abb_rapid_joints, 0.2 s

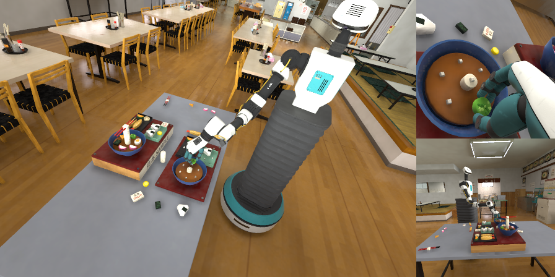R joints 23 15 71 -3 -61 30, 557 -401 862, 0 1 -100, 86 -51 0, 22, tips 14 27 124, 24 64 125, 6 65 125, -10 42 56, -22 42 51. Torso joints 439. Base. Camera 1190 -119 1602, -72 -26 -64, -47 87 17
MoveAbsJ [22.7,15.0,70.8,-3.5,-60.8,30.0], vmax, fine, tool0;
g_MoveTo 22.4;
Set_thumb [14.4,27.1,124.2];
Set_index [23.6,64.0,125.3];
Set_middle [6.0,65.1,124.8];
Set_ring [-10.4,42.5,56.1];
Set_little [-22.0,41.7,50.7];
Set_torso [438.7];
Set_base [0.0,0.0,0.0];

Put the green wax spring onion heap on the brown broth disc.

MoveAbsJ [22.7,14.9,70.2,-3.6,-60.1,30.2], vmax, fine, tool0;
g_MoveTo 7.8;
Set_thumb [15.2,44.1,119.2];
Set_index [22.1,55.2,122.3];
Set_middle [5.8,56.7,121.6];
Set_ring [-10.6,42.7,55.9];
Set_little [-21.6,41.7,50.6];
Set_base [0.1,0.0,0.0];
